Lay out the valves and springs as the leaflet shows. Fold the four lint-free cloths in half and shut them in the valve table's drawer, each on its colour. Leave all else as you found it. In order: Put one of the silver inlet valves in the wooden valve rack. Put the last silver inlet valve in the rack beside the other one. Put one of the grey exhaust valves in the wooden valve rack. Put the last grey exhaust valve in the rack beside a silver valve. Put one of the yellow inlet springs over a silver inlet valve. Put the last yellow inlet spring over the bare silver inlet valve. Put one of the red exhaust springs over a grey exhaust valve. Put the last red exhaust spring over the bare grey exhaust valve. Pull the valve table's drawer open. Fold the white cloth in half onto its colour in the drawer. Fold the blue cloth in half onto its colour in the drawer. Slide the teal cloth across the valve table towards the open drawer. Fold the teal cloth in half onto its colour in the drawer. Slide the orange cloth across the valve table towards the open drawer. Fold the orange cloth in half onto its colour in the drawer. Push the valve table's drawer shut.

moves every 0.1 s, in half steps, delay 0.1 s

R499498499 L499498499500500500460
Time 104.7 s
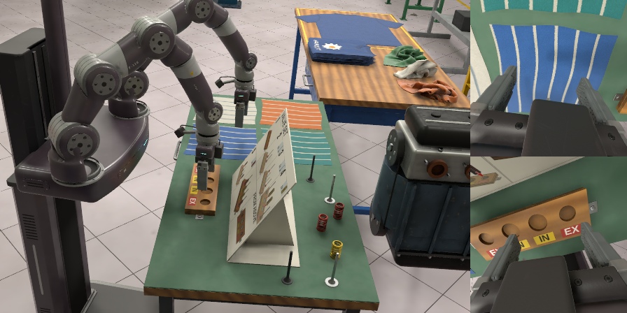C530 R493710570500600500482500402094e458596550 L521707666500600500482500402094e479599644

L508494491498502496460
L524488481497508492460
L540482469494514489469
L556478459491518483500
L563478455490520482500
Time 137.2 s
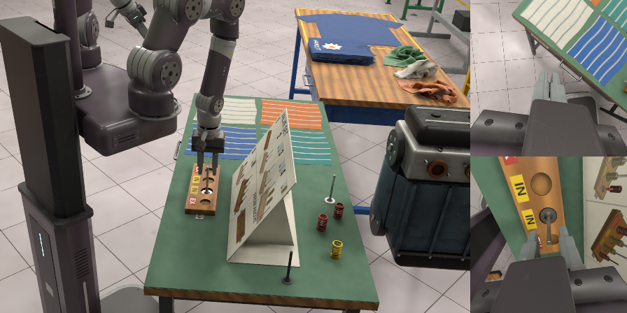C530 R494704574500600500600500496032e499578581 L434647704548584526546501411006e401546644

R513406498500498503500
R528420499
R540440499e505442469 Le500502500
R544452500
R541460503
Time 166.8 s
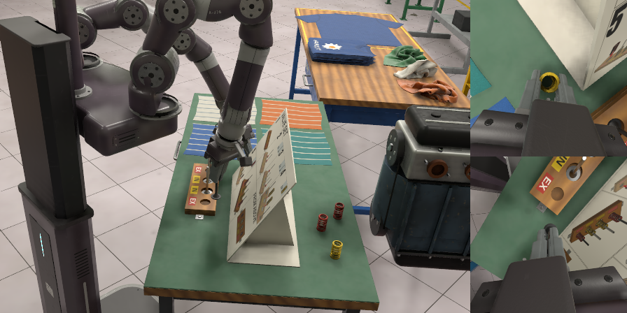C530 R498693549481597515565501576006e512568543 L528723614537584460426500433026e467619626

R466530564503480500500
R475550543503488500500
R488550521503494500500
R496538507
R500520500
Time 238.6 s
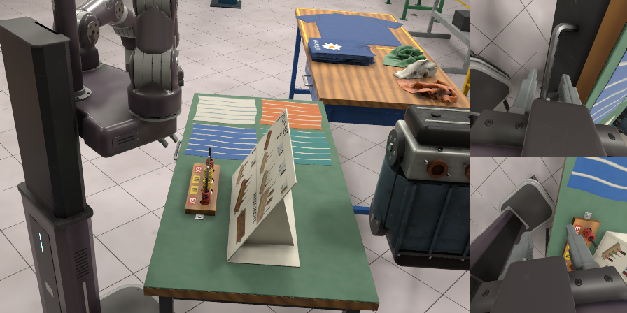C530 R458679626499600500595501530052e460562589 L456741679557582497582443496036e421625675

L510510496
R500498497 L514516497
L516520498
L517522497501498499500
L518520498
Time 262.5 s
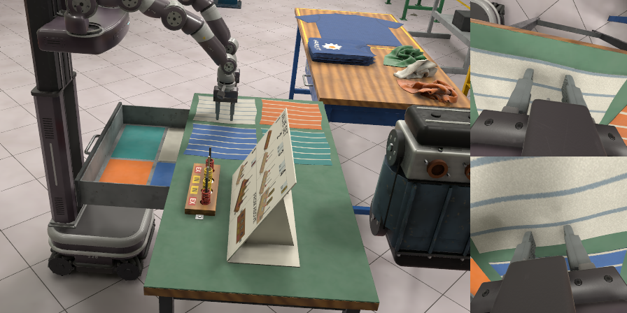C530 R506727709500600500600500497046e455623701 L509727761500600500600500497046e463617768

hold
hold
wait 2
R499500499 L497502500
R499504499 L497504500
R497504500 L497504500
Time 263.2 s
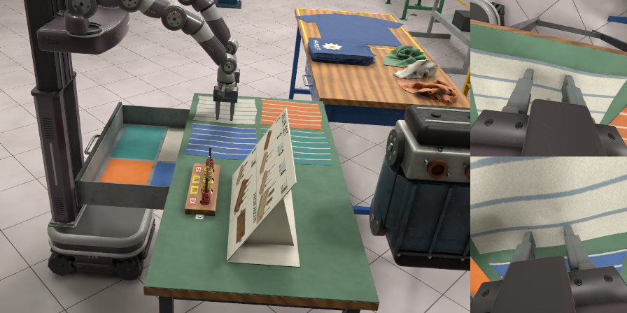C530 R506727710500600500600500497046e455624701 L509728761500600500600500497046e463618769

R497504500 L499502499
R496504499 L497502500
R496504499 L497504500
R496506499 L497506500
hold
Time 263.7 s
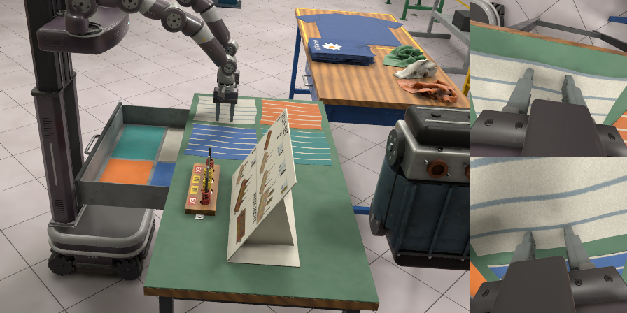C530 R506728710500600500600500497046e455624701 L509729761500600500600500497046e463619768

hold
R497506500501500501492 L497506500500500500492
hold
R496504499500500500492 L497504500500500500492
hold
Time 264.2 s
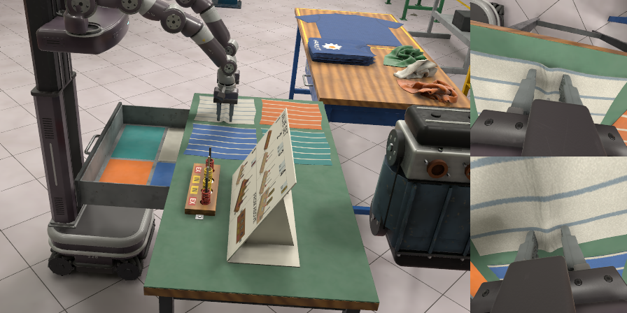C530 R506728710500600500600500496038e455625701 L509729761500600500600500497038e463619768

R497504500500500500492 L497504500499500501492
hold
R496504499500500500492 L497506500500500500492
hold
R497504500500500500494 L496504502500500500494
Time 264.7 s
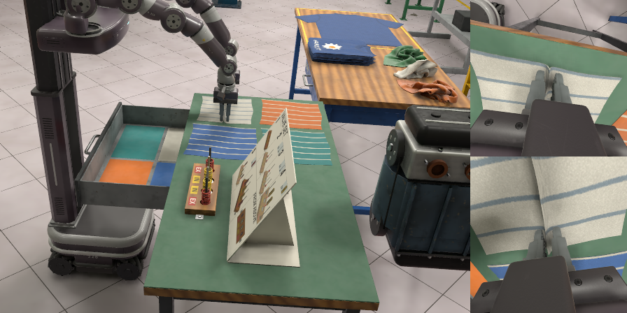C530 R506728710500600500600500497014e455625701 L509729761500600500600500497015e463619769

hold
R497504500500500500497 L496504499500500500497
hold
R497504500501498501497 L496504502500500500497
hold
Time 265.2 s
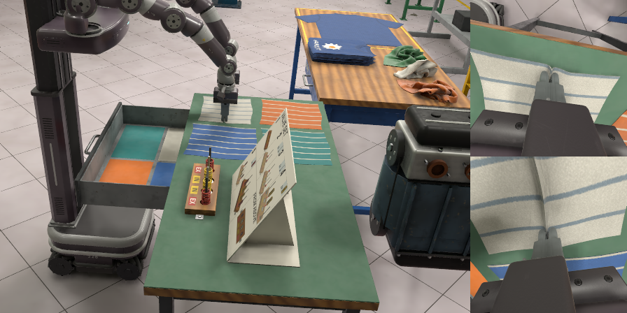C530 R506728710500600499600500496003e455625701 L509729761500600500600500497003e463619768

R497502500500500500500
L497506500
R497504500
hold
L496504502
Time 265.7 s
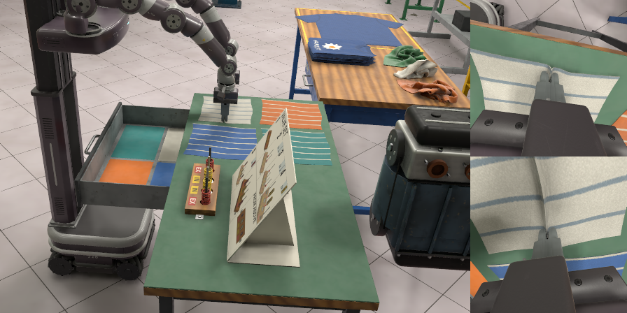C530 R506728710500600499600500497002e455625701 L509729761500600500600500497002e463619768

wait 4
L497506500
hold
hold
L496504502
hold
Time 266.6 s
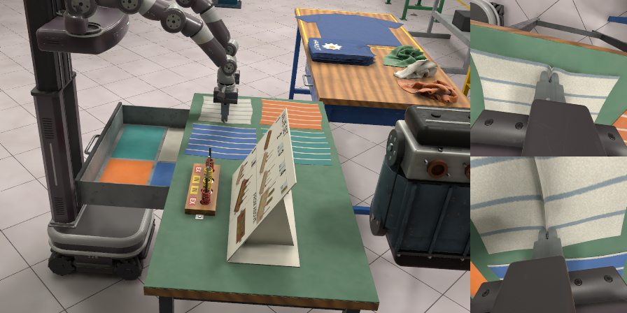C530 R506728710500600499600500497002e455625701 L509729761500600500600500497002e463619768

hold
R496494499 L494498500
R496486499 L494488500
R497474500 L497474500
R497464500 L497462500
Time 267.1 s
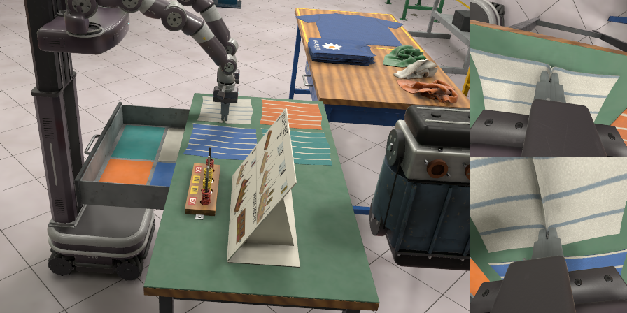C530 R506727710499600500600501497002e455623701 L509727761500600500600500497002e463617768

R496462499 L496460499
R496462499 L497462497
R497462500 L499466499
R497466503 L499468501
R497466503 L501466501
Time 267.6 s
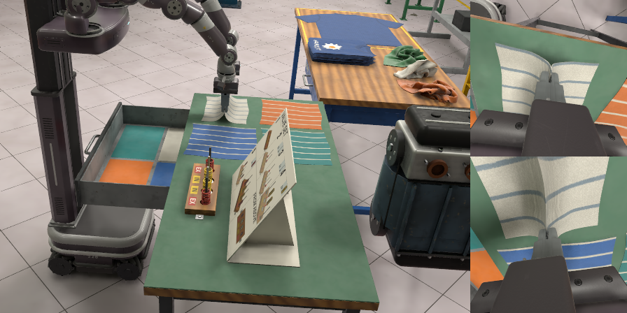C530 R506717710500600500600500497002e455613701 L509717761500600500600500497002e463608768

R497464500 L499464501
R496464499 L497462500
R499464499 L496462499
R499464499 L496464499
R499464501 L496466499
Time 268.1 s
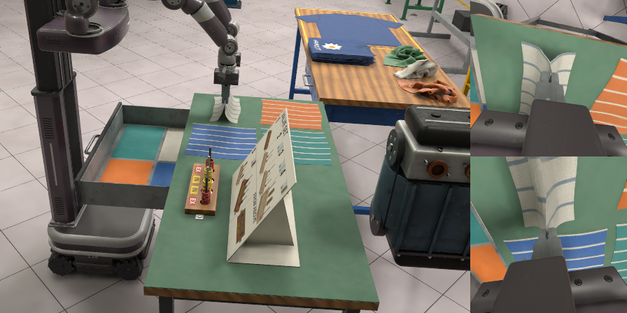C530 R506708710500600500600500497002e455604701 L509708761500600500600500497002e462599768

R496466502 L497466500
R497464500 L497466500
R499466499 L496470502
R499468499 L500472500
R499476499 L500478500
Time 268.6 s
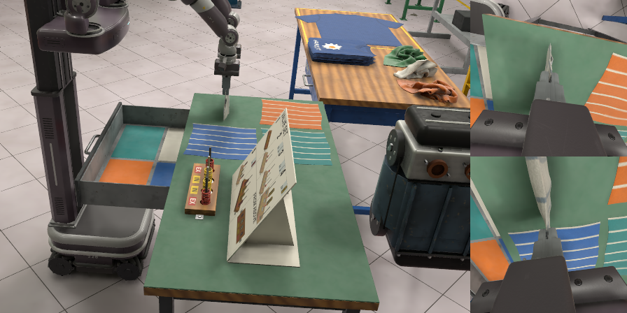C530 R506699710500600500600500497002e454597701 L509699761500600500600500497002e461591769

R499484499 L499482499
R499492499
hold
hold
hold
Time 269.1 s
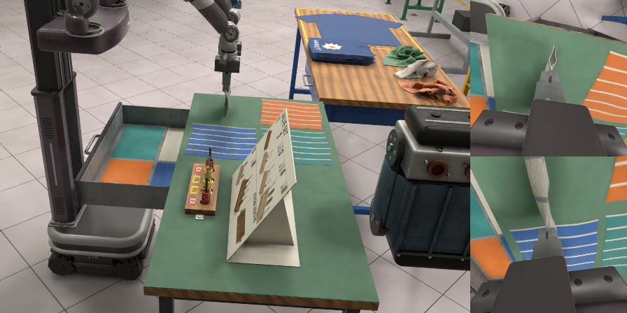C530 R506696710499600500600501497002e453594701 L509697761500600500600500497002e460589769

hold
hold
hold
hold
hold
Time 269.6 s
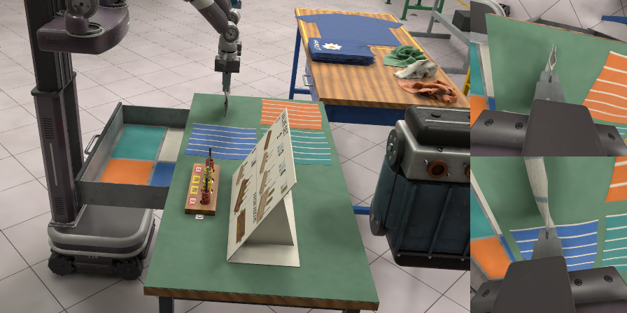C530 R506696710499600500600501497002e453594701 L509697761500600500600500497002e460589769

hold
hold
hold
hold
B496496500
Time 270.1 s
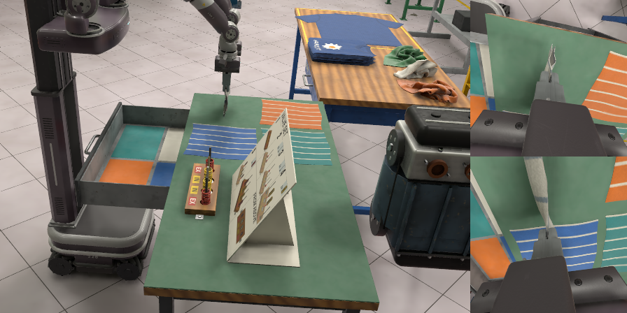C530 R506696710499600500600501497002e453594701 L509697761500600500600500497002e460589769

B486488500
B474478499
B465470499
R489492492 L489490492 B460466499
B461467499
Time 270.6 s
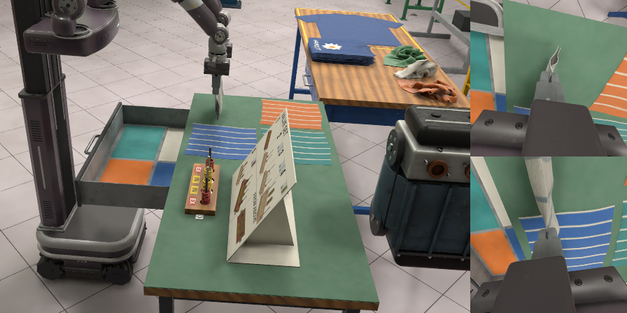C530 R493696700500600499600500497002e442593692 L496697751500600500600500497002e450588760

B466471499
R506504506500500500500 B476479499
B488490499
hold
R504500507
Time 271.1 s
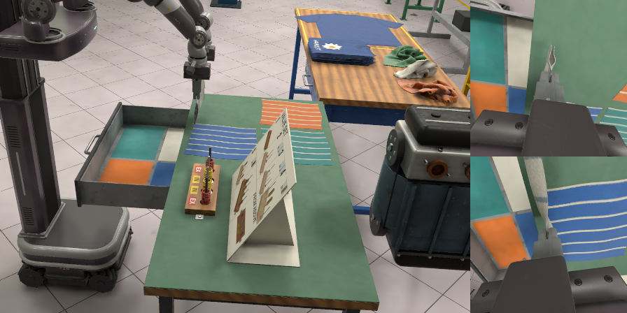C530 R479696688500600500600500496002e427594680 L482696739500600501600500496002e434590748

hold
hold
hold
hold
hold
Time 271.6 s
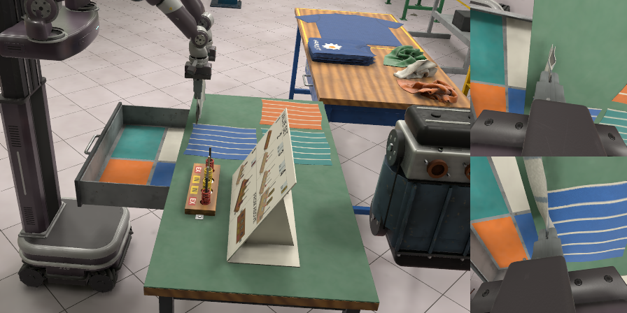C530 R479696689500600500600500496002e427594680 L482696740500600500600500496002e434589748

hold
hold
hold
hold
hold
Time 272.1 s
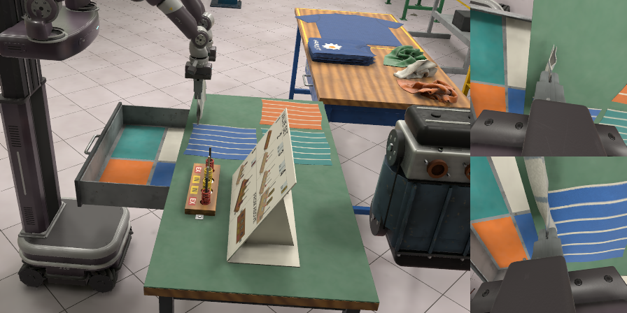C530 R480696689500600500600500496002e427594680 L483697740500600500600500496002e434589748

hold
hold
hold
hold
hold
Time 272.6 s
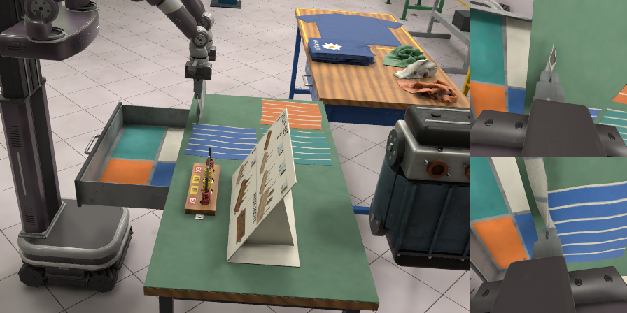C530 R480696689500600500600500496002e427594680 L483697740500600500600500496002e434589748

R483498500 L483496500
R467498499 L468496502
R450500500 L452494504
R443500501500498497500 L446494504499498499500
R449502501503498491500 L449498501497498492500
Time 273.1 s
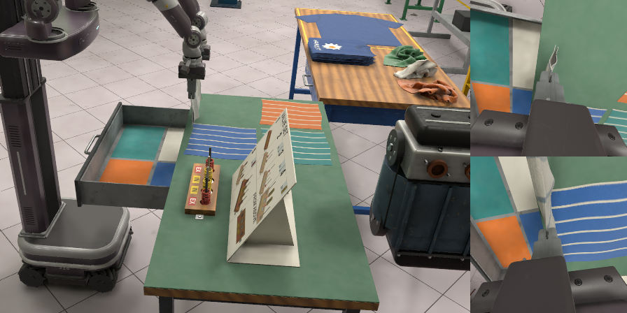C530 R472696689501600500600499497002e424590680 L476696740501600500600499496002e433584748

R458504501503500486500 L458502501497500486500
R465504499504500482500 L463504501497500483500
R469502501504500482500 L467502499497500480500
R475504501504500482500 L473502499497500480500
R479506502504500482500 L479504499495500482500
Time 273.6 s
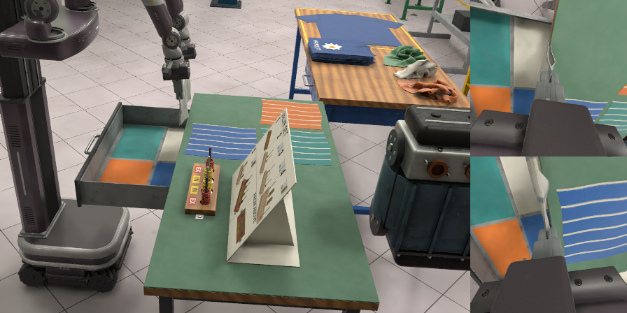C530 R463697689516599503599485497002e418582680 L465697740516599497599484497002e429576748

R483506500504500482500 L484504502495500482500
R484506499505500480500 L487504502497500480500
R484506502505500480500e494500500 L486504500495500479500e498502496
R484504499505500480500e499502501 L486504500495500479500
R487502499505500480500 L486506500497500480500
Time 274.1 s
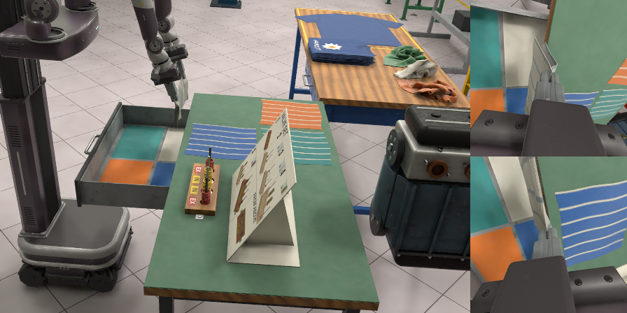C530 R458700689535593507594465496002e414580680 L461699741535593492594465498002e428576747

R490502499505500480500 L487506502497500480500
R493502499504500482500 L490504502497500480500
R494502497502500480500 L493502502495500482500
R496502499504500479500 L494504500495500479500
R494502500505500480500 L493504502495500479500
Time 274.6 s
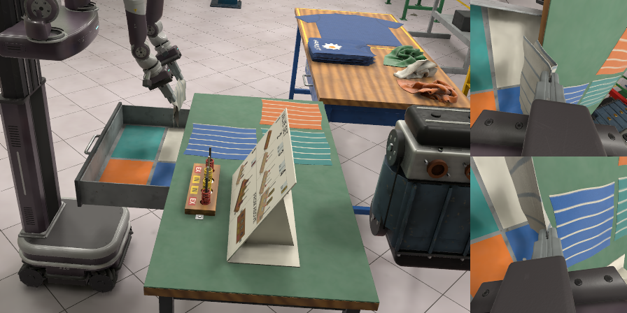C530 R457700689550586511587451494002e413583680 L460700741549586489587450500002e429580747

R493502499504500482500 L494504500495500482500
R493502499502500483500 L494502500497498483500
R494502500503500489500 L494502500498498487500
R496500499503500491500 L494500500498500490500
R497500500
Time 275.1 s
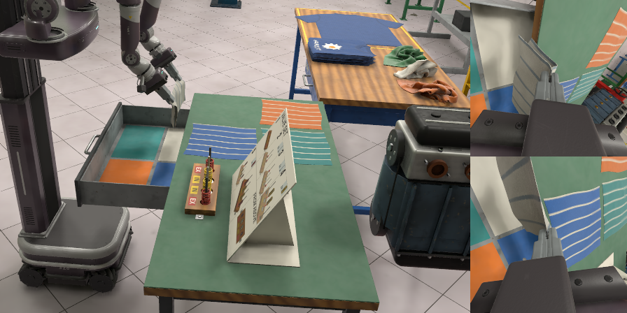C530 R456701689561578513579439493002e413587680 L458701741562578487579438502002e431587746

hold
hold
R499498499
hold
hold
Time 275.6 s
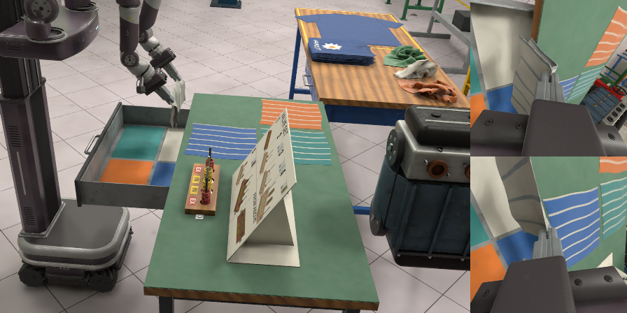C530 R456701689562577514578438492002e413588680 L458701741563577486578437502002e431588746

hold
hold
hold
hold
hold
R497504500 L499506501
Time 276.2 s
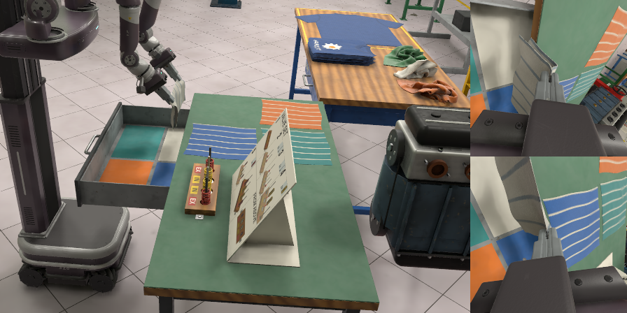C530 R456701689562577514578438492002e413588680 L458701741563577486578437502002e431588746

R497518500e499522501 L499520501e499522501
R499534499e499538501 L499534501e499536501
R499546499e501550501 L499544501e500548500
R499550499e503552500 L497548500e503552500
R499546499e501550501 L497548500e501550499
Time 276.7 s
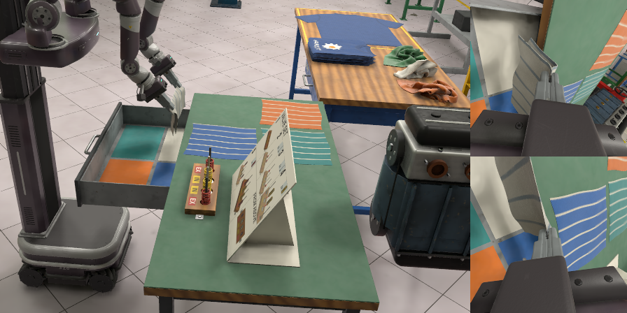C530 R456710689562577514578438492002e413596680 L458710741563577486578437502002e431596746

R499540499e500544500 L499542501e500544500
R497536500e499540501 L499536501e499538501
R497526500e496530502 L497524500e497528500
Re497514500 L497510500e497512500
hold
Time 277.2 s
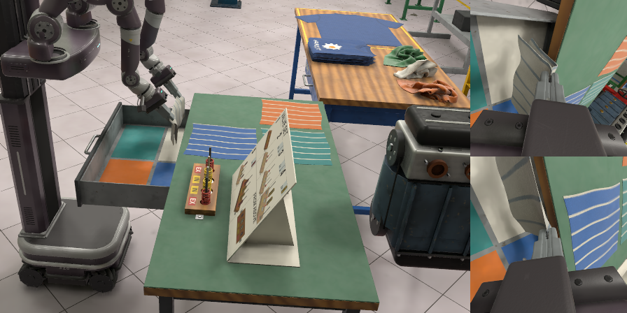C530 R456720689562577514578438492002e413607680 L458720741563577486578437502002e431607746

hold
hold
hold
hold
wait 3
R499502499498502496500 L500502500501500496500
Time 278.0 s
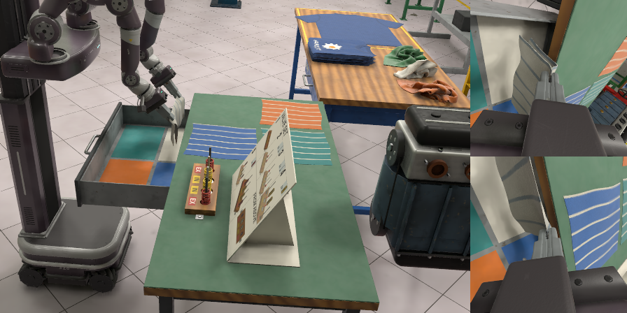C530 R456720689562577514578438492002e413607680 L458720741563577486578437502002e431607746

R499506499497502492500 L500506500500498492500
R501510499498502487500 L500510500501498487500
R503512500497502483500 L500514500503498486500
R500514500497502483500 L501516501502498483500
R500514500497504483500 L503516500502498483500
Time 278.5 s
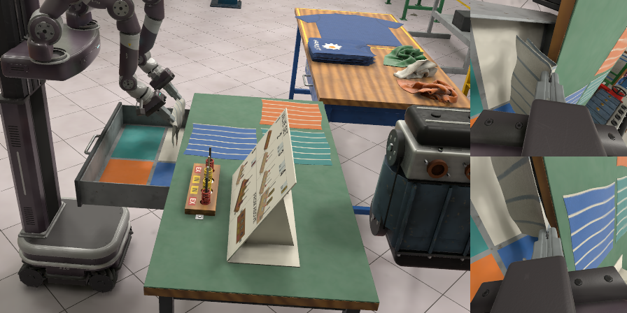C530 R456723689570571511572431493002e413614683 L459723741570571488572430502002e432616743

R499516499497504483500 L501516501502498483500
R499516499497502483500 L501516501502498483500
R501514499497502483500 L500514500502498483500
R501514499497502483500 L499514499502498483500
R500512500495504485500 L501514499502498483500
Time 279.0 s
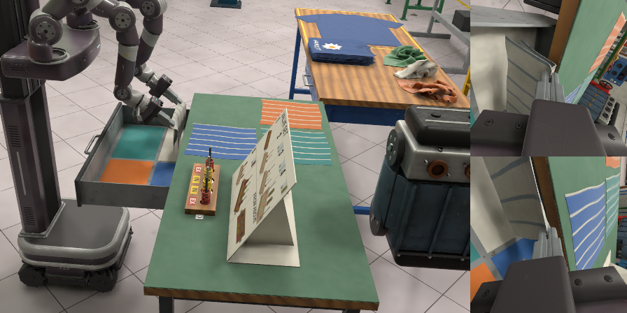C530 R457727689579561508561421493002e412623685 L460727741579561490561421502002e432626740

R500512500494504483500 L501514499502498483500
R501514501494504483500 L500514500502498483500
R503514500495504485500 L503514500502498483500
R503514500495502485500 L506514500502498483500
R503514500495502485500 L504514501503496486500
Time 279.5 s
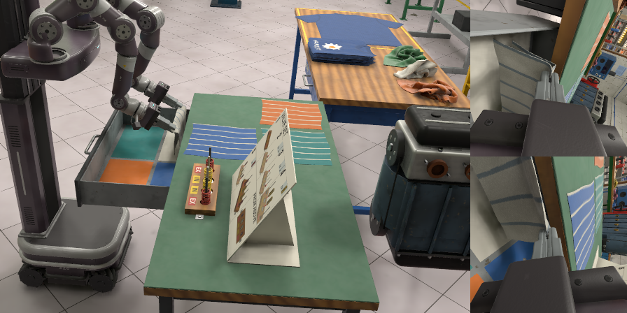C530 R458732689588548502548412495002e410637690 L461732740588547493547412501002e429641736

R504512498495504485500 L503514500503496486500
R504512498494504483500 L501514499502498483500
R504512501495502482500 L503514500502498483500
R504514501497502483500 L507514501502498483500
R514522500497502486500 L517518500501498484500
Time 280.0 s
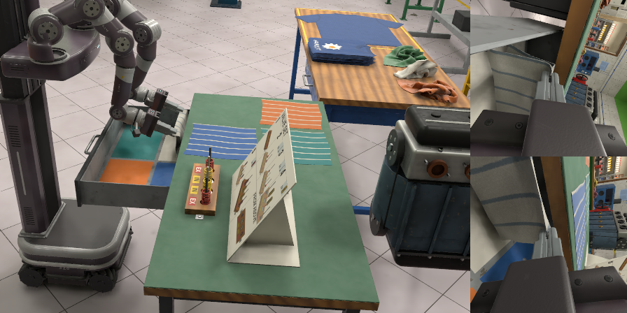C530 R460735689594535498535406498002e408647692 L462736740594535497535406500002e426651734

R527526498498502484500 L527522498500500486500
R528526497500500486500 L532524498501500487500
R530522498498500487500 L534524499501500487500
R535514498498500487500 L538518501498500487500
R541508498500500489500 L544510500500500489500
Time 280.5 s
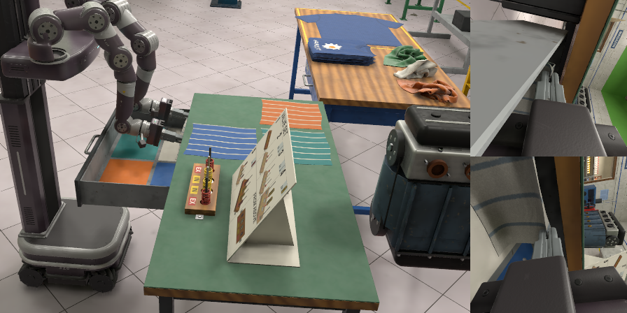C530 R467742689598522496522402500002e406661690 L470742740598521498521402499002e423662737

R544504498500500489500 L545506499500500489500
R545504496500500489500 L542504499500500489500
R541504498501498490500 L538502501500502492500
R534500499500500492500 L533498501500502492500
R528500499498500493500 L526498502498500493500
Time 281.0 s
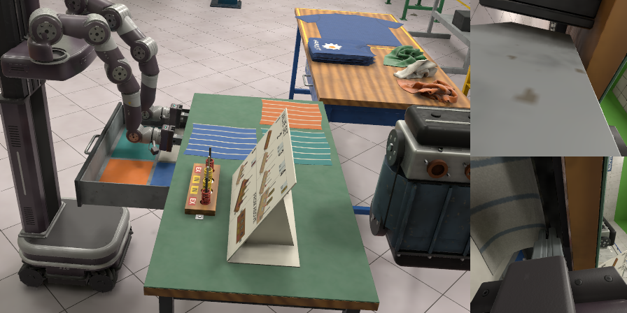C530 R479744688599511496511401500002e406671686 L482744740599511497511401500002e422670742

R521498498500500494500 L518496501500500494500
R510498498 L510498501
hold
R499498499
hold
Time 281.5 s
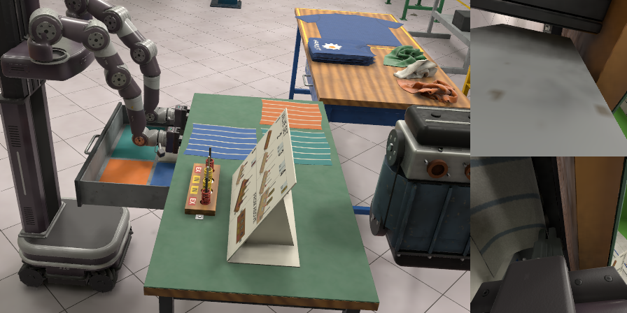C530 R483745688600507496507400500002e406675684 L486744740600507497507400500002e421673744

hold
R493500499500500503500 L492500500500498503500
R486502500500500506500 L483502500500498506500
R479502502502500510500 L477506498500500508500
R473504505502500513500 L474510498500500511500
R472506503500500514500 L473510499500500514500
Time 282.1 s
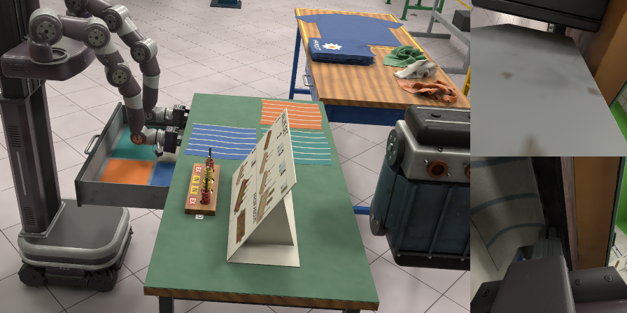C530 R480745688599513497513401499002e407670686 L483746740599512497512401500002e422670742

R472506503499500513500 L472510501500500514500
R475506503500500511500 L475510501500500511500
R479508502502500513500 L476508499500498511500
R479508502500500514500 L476506499500498514500
R476508502500498514500 L477506500500500514500
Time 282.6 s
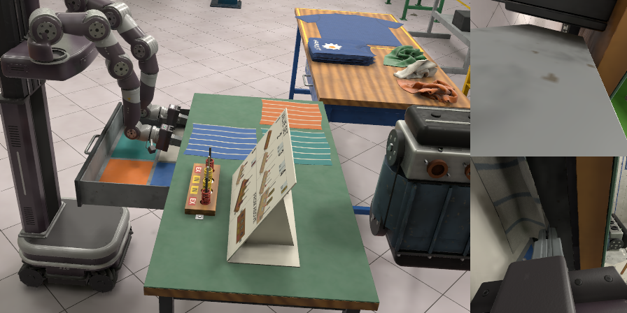C530 R474748689597524497524403499002e408666688 L477749740597523498523403500002e423667740

R476506502500500514500 L480506500502500513500
R477508500500500514500 L479504499502500513500
R477508500502500513500 L477506500499500513500
R477508498502498513500 L479506502499500513500
R479508499502498513500 L479508502499502513500
